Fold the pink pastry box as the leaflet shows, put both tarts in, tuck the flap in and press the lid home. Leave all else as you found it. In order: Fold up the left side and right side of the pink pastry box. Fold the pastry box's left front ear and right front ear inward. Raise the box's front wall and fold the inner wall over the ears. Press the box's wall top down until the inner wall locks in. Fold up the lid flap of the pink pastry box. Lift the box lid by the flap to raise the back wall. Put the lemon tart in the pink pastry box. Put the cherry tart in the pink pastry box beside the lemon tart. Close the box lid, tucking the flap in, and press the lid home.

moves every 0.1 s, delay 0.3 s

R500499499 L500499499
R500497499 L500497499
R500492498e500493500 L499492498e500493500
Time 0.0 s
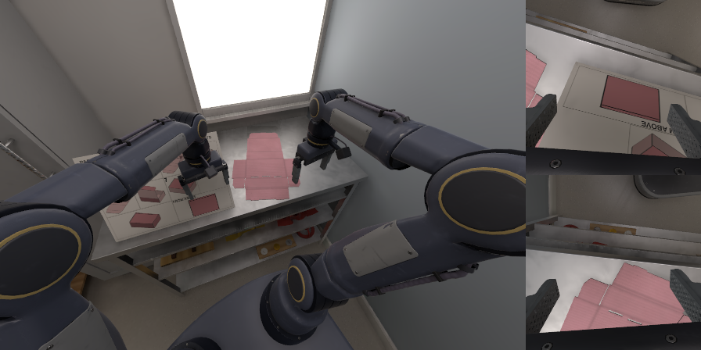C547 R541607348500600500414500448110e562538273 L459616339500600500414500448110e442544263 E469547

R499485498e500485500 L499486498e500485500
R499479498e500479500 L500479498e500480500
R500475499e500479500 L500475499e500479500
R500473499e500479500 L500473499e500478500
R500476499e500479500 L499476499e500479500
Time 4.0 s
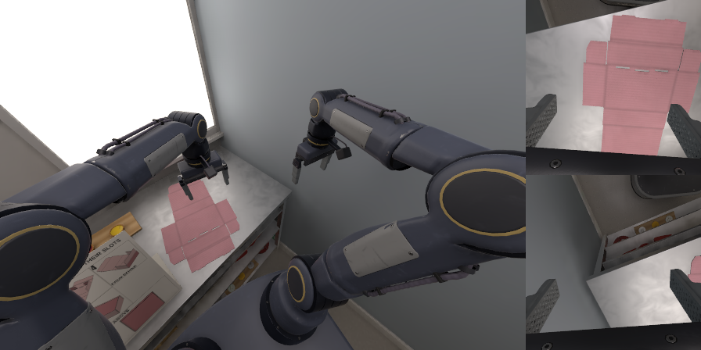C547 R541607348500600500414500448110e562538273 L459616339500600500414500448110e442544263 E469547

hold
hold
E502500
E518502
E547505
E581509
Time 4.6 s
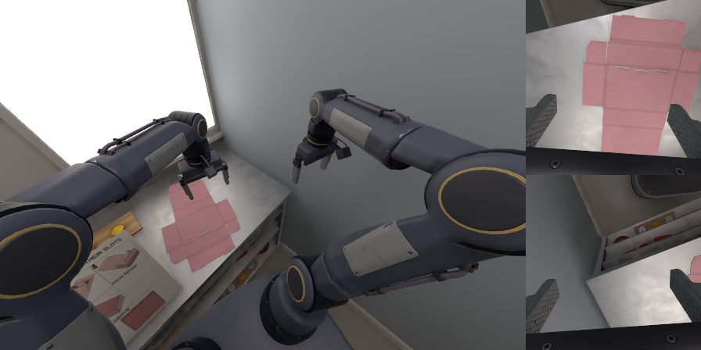C547 R541608348500600500414500449110e562538273 L459616339500600500414500449110e442544264 E469547

E610512
E622514
E618513
E597511
E561507
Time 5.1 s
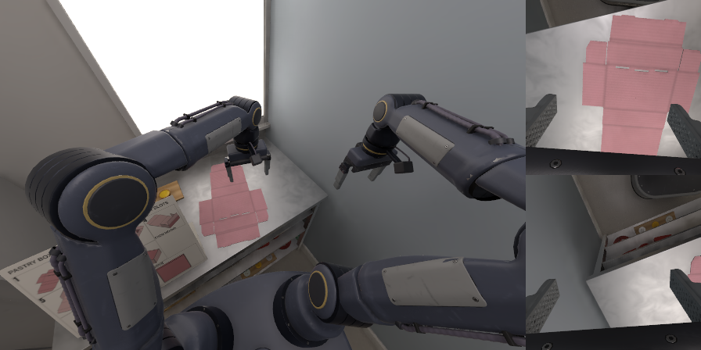C550 R586607323500600500401500487110e575537246 L507615348500600500401500487110e461543285 E493549

hold
hold
hold
hold
hold
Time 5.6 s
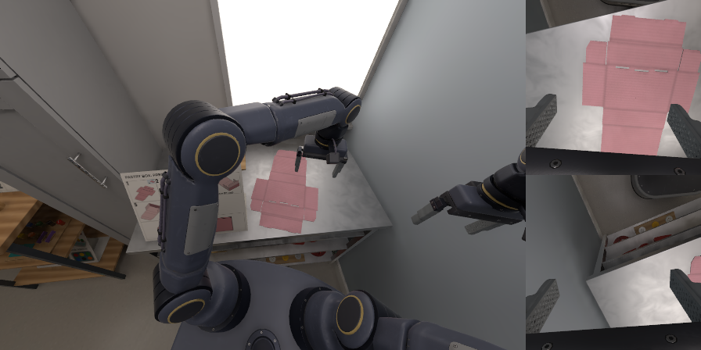C552 R612606290499600500402500521110e576536221 L546614340500600500402500521110e483543296 E512552

hold
R495505506500500500460 L494504504
R490513514500500501460 L488511509499500500500
R484523526500500501460 L480520517497500500500
R478531535501500501500 L473528524496500499500
R475537541501500502500 L467533529496500499500
R473539543 L464535530496500500500
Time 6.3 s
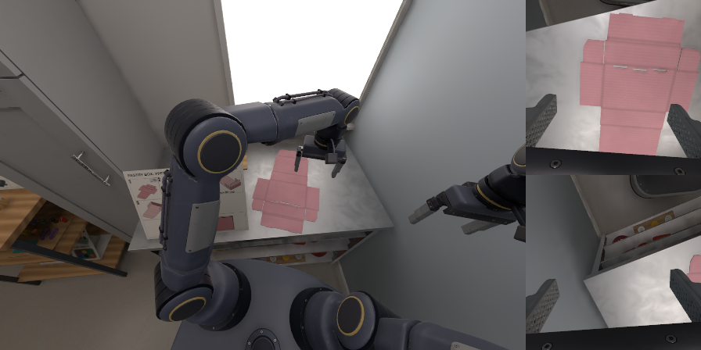C552 R610610294498600500402499522110e579536226 L544618343500600499402500522110e481543299 E512552

R473539543502500502460 L465536530496500500500
R472540544502500502460 L464537531496500499500
R473539543501500502467 L465536530496501499500
R473538543501500502500 L465535530496500500500
R474537542502500502500 L467533529496500500500
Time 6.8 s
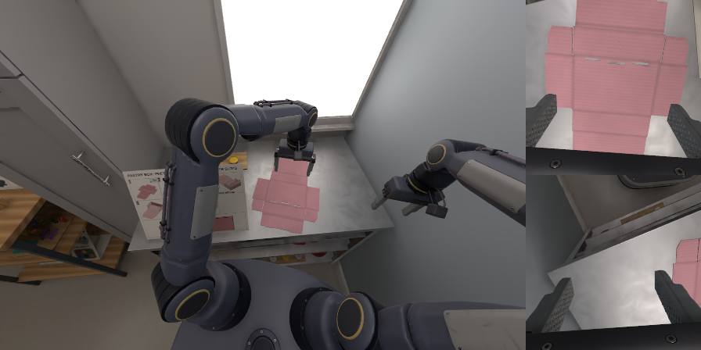C552 R597631317495600500403495522066e590539249 L527636358500600490402503522110e476550312 E512552

R477535540 L470530526496500500500
R482526529501500501500 L477522519
R488517519501500501500 L484515512499500500500
R495507509 L493506505
hold
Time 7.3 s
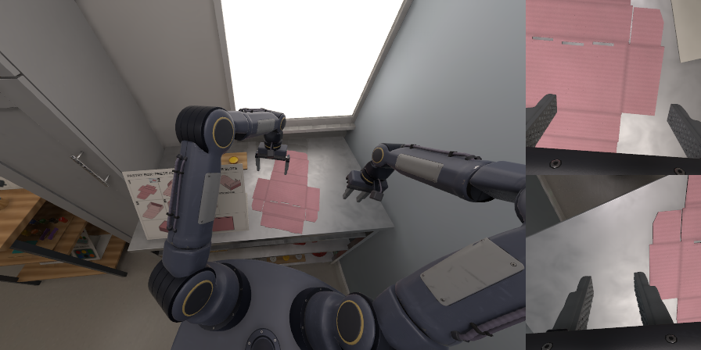C552 R584651338492600501403492522040e594548274 L510654373501598482403505522110e473561324 E512552

hold
hold
R499499499
hold
hold
